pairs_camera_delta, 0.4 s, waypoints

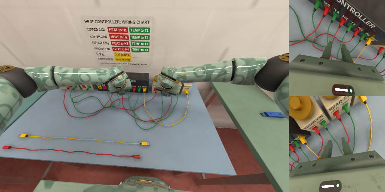R 134 -15 591, 17 32 93, 92 30 -27, 30. L -135 -24 599, -9 29 95, 96 -22 16, 30. Base. Camera 535, 0 -68 -73

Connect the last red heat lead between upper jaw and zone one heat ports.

R: position x=+14 y=+79 z=-76 rotation rx=-0.5 ry=+18.5 rz=+20.5 | L: position x=-136 y=+70 z=-65 rotation rx=-0.9 ry=-19.4 rz=-20.7 | base forward=+0 left=+0 turn_left=+0.0
